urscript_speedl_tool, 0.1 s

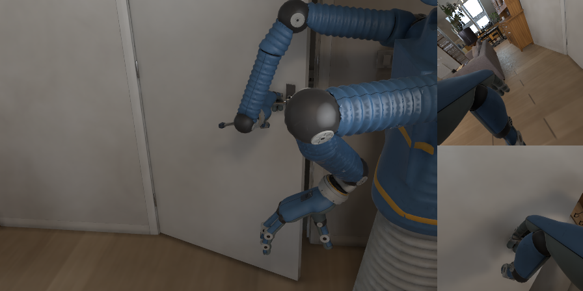R 176 760 1792, 36 70 62, 26 -71 65, 52, tips 27 36 198, 37 114 199, 7 112 199, -22 115 194. L 201 903 1112, 0 100 0, 99 0 -15, 154, tips 26 17 196, 37 -167 198, 7 -168 200, -22 -169 194. Camera 1701, -2 45 89, 100 5 0

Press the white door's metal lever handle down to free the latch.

speedl(in_tool([0.002, -0.005, -0.009, 0.00, 0.00, 0.00]), a=5) # right
rq_move(165) # right
set_thumb([0.000, 0.000, 0.000]) # right
set_index([0.000, 0.000, 0.000]) # right
set_middle([0.000, 0.000, 0.000]) # right
set_ring([0.000, 0.000, 0.000]) # right
speedl(in_tool([0.000, 0.000, 0.000, 0.00, 0.00, 0.00]), a=5) # left
rq_move(0) # left
set_thumb([0.000, 0.000, 0.000]) # left
set_index([0.000, 0.000, 0.000]) # left
set_middle([0.000, 0.000, 0.000]) # left
set_ring([0.000, 0.000, 0.000]) # left
